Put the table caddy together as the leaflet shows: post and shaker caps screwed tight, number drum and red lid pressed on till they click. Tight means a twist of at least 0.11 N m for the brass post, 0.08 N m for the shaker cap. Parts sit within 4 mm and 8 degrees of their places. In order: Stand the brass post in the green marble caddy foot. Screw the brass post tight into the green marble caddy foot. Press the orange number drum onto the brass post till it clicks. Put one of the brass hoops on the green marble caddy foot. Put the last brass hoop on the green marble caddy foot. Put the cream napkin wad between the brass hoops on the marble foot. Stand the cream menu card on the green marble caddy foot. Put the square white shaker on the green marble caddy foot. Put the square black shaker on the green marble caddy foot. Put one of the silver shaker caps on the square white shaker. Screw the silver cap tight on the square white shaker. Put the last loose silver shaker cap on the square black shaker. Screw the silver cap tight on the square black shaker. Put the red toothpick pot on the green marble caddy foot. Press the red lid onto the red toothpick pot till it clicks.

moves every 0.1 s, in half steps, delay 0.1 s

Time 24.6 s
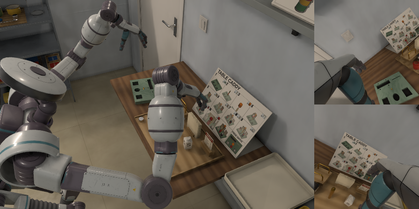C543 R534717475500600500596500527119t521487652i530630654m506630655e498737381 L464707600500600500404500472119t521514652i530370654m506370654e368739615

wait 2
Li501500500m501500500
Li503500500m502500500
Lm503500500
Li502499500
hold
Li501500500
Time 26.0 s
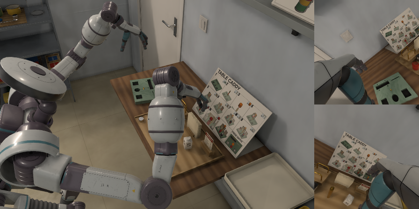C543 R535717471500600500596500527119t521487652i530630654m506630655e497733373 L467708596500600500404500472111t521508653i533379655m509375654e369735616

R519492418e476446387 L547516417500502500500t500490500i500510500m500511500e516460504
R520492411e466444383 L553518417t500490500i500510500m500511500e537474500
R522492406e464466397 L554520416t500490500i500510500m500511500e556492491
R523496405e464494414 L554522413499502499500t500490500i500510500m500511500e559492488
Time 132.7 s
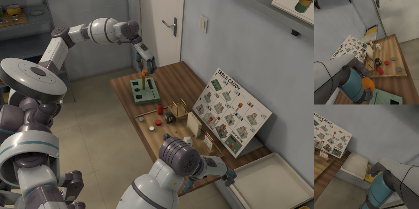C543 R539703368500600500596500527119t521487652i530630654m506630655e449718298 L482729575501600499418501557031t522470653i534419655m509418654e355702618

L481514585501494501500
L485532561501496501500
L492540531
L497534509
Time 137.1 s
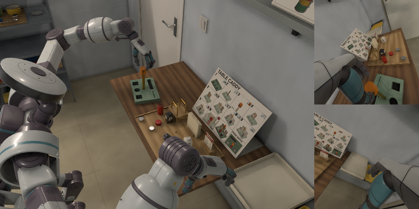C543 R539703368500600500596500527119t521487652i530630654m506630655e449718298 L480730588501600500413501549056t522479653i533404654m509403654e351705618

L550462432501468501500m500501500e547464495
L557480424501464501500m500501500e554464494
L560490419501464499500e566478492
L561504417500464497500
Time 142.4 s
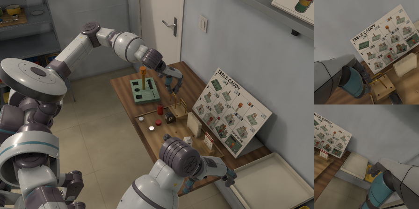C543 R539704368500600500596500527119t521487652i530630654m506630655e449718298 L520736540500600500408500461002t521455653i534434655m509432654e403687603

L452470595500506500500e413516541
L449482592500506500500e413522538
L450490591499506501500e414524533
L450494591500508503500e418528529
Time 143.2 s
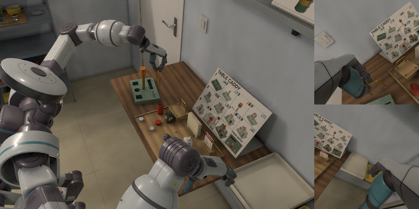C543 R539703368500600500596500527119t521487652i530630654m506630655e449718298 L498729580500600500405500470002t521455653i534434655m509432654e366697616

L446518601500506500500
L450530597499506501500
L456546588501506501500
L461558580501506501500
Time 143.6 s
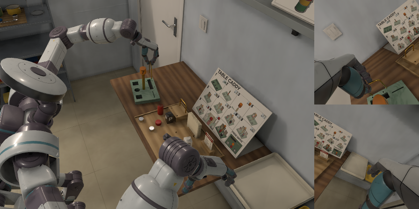C543 R539703368500600500596500527119t521487652i530630654m506630655e449718298 L488732599500600500403500475002t521455653i534434655m509432654e354704618

L470570560500506500500
L481576540e466518498
L490568521t502490498m499504499e480512497
L497552506e489508500
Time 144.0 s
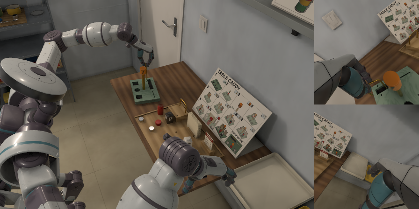C543 R539703368500600500596500527119t521487652i530630654m506630655e448718298 L482749613500600500402500478002t521455653i534434655m509432654e343710618

L499530499
hold
hold
hold
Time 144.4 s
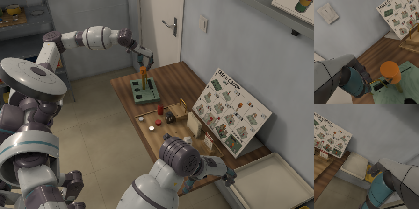C543 R539703368500600500596500527119t521487652i530630654m506630655e448718298 L481754614500600500402500478002t522455654i534434655m509432655e342711618

hold
hold
L503498489
L505498477501496501500
L508496472501494501500
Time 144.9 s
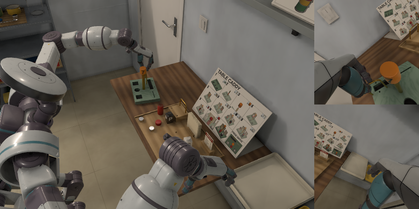C543 R539703368500600500596500527119t521487652i530630654m506630655e448718298 L482754612500600500403500478002t522455654i534434655m509432655e343711618

L510496470501494501500
L507496476501496501500
L504498482501496501500
L503500491
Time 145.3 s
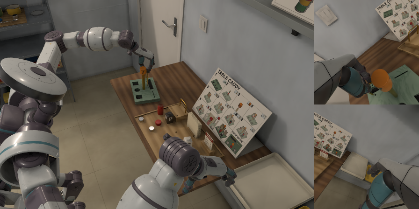C543 R539703368500600500596500527119t521487652i530630654m506630655e449718298 L483753606499600501403499474002t522455654i534434655m509432655e346710618

L501504496
L500510497
L500514500
L500514500
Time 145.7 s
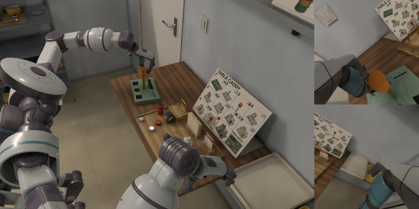C543 R539703368500600500596500527119t521487652i530630654m506630655e448718298 L483754605499600502404499473002t522455654i534434655m509432655e346710618

L497514500
L499512499
L500512500
L501510499
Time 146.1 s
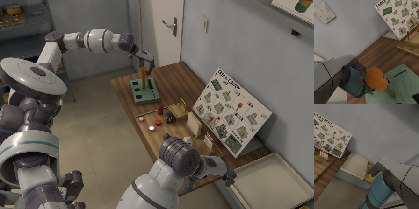C543 R539703368500600500596500527119t521487652i530630654m506630655e448718298 L483757605499600502404499473002t522455654i534434655m509432655e346711618

L500510500t503490497
L500508500
L500506500
hold
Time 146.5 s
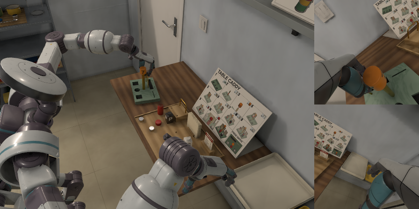C543 R539703368500600500596500527119t521487652i530630654m506630655e448718298 L483759605499600502404499473002t522455654i534434655m509432655e345711618

hold
L500500500
hold
Lt502493497i499504498m500504498
L500498500500502500500t501498499i500501499m500501499
Lt500501500i500499500m500499500
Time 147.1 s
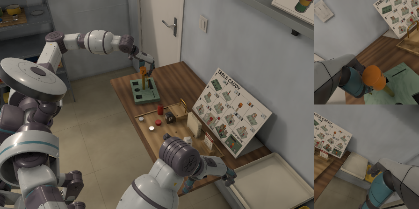C543 R539703368500600500596500527119t521487652i530630654m506630655e448718298 L483760605499600502404499474003t522455653i534433655m509432655e345711618

hold
L500498500i500499500m500499500
Lt500501500m500499500
L500494500500498500500t500503500i500497500m500497500
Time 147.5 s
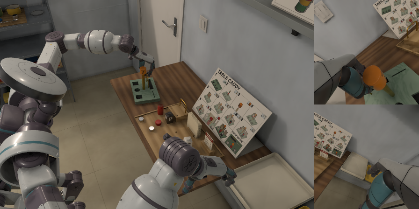C543 R539703368500600500596500527119t521487652i530630654m506630655e448718298 L483759605499600502403499474005t522456654i534432655m509430655e345711618

L500480500t500506500i499493500m500494500
L500462500t500508500i499489500m500491500
Re499500499 L500440497t500505500e504482499
L501424496500498500500
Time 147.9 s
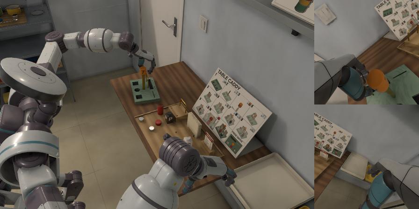C543 R539703368500600500596500527119t521487652i530630654m506630655e448718298 L483752605499600502404499473022t522464654i533422655m509422655e346709618

L507412490
L517414480500496500500i500500499
L535428461500496500500
L552446441500496500500t500499500e564460495
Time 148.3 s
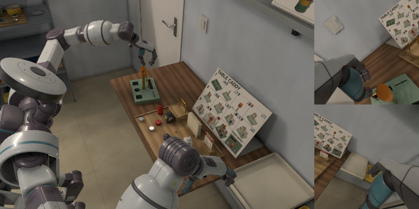C543 R539703368500600500596500527119t521487652i530630654m506630655e448718298 L487734601499600501404500471024t522464654i533421654m509421655e353704618

L560466424500496500500
L561482417500494500500
L563498416
L563506416500496500500e580474484
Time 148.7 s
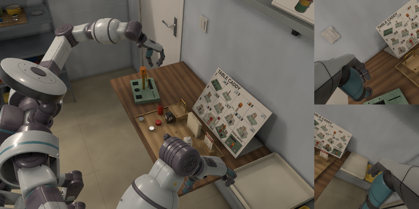C543 R539703368500600500596500527119t521487652i530630654m506630655e449718298 L500729584499600501405499467023t522463654i533421654m509421655e370697616

L563510419499496499500e579470479
L561510420499494499500e579474477
L561514420e582482474
L564518420501496499500e587484468
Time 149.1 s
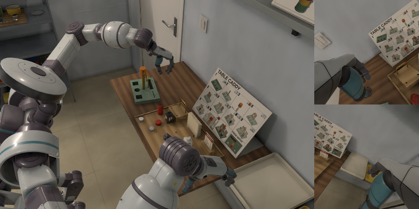C543 R539703368500600500596500527119t521487652i530630654m506630655e449718298 L513732566499600500407499464023t522463654i533421654m509421655e388692611

L566518419500496497500e584484465
L564520420499496499500e582486462
L563526422499496499500e582492460
L561534423501496499500e582498457
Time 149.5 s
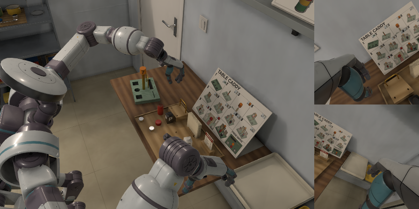C543 R539703368500600500596500527119t521487652i530630654m506630655e449718298 L527736549499600500408499461023t522463654i533421654m509421655e406689602

L553542434501496499500e567504462
L540550450
L527548470
L513544487
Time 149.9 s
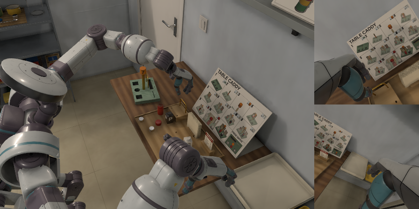C543 R539704368500600500596500527119t521487652i530630654m506630655e449718298 L537746537499600501409500459023t522463654i533421654m509421655e419691595

L503526497
L500508500
L500500500
hold
